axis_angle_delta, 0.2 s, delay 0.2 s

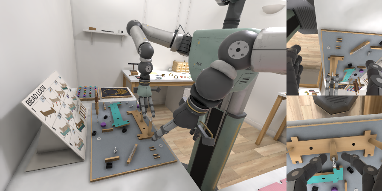R 397 -140 99, 0 6 -100, 12 99 6, 28, tips 0 -24 145, 23 103 129, 0 22 147, -23 99 133. L 429 175 169, -5 -41 -91, 99 -12 0, 126, tips 0 76 145, 23 -74 147, 0 -74 147, -23 -74 147. Camera 720 466 456, -43 -82 -37, -90 43 9

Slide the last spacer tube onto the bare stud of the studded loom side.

right position: 0.8 -0.6 4.8; rotation: -0.35 0.20 -0.92 1.1; gripper: 2.8; thumb: 0.0 0.0 0.0; index: 0.0 0.0 0.0; middle: 0.0 0.0 0.0; ring: 0.0 0.4 -0.4
left position: 0.0 0.0 0.0
